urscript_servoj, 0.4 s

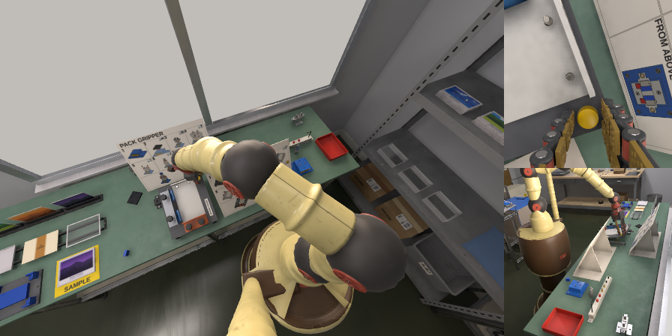R joints -46 0 72 64 -10 33 145, 466 409 110, 20 6 -98, 98 -3 19, 31. Torso joints 254. Base. Camera 40 188 946, 47 -7 -88, -13 -99 0
servoj([-0.7990, 0.0052, 1.2630, 1.1140, -0.1783, 0.5799, 2.5390])
rq_move(194)
set_torso([0.254])
set_base([0.000, 0.000, 0.0000])

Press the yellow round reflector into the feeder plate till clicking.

servoj([-0.8009, -0.0100, 1.2575, 1.1233, -0.1764, 0.5908, 2.5383])
set_base([0.000, 0.000, 0.0001])
